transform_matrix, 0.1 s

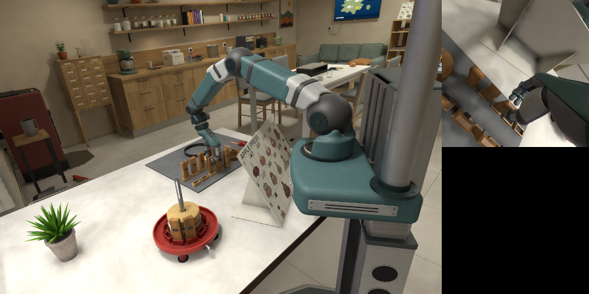R 516 -311 110, 24 -5 -97, -87 43 -24, 21, tips 15 29 125, 24 65 125, 6 65 125. Base. Camera 153 719 656, 26 -87 -42, -96 -25 -9
matrix: -0.426 -0.872 0.240 0.516 -0.903 0.428 -0.049 -0.311 -0.060 -0.238 -0.969 0.110; gripper: 0.021; thumb: 0.015 0.029 0.125; index: 0.024 0.065 0.125; middle: 0.006 0.065 0.125
base: 0.000 0.000 0.000

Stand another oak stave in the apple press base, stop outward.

matrix: -0.424 -0.873 0.240 0.516 -0.904 0.425 -0.052 -0.311 -0.057 -0.239 -0.969 0.100; gripper: 0.013; thumb: 0.015 0.034 0.125; index: 0.024 0.060 0.125; middle: 0.006 0.060 0.125
